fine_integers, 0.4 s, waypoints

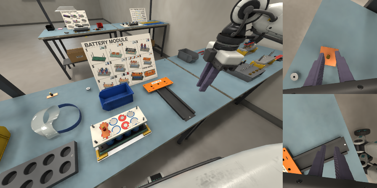R 381 -371 150, 0 -1 -100, -93 36 0, 22. L 559 620 49, 15 16 -98, 73 -68 0, 28. Base. Camera 148 -23 426, 68 -20 -71, -28 -96 0
38052,-37117,15005,17790,-25878,90,2168,55944,62020,4927,-27868,-12188,-3008,2817,0,0,0

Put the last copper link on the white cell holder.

38028,-37099,14981,17772,-25874,115,2168,55412,62475,3689,-27898,-12192,-2826,2817,-5,4,2
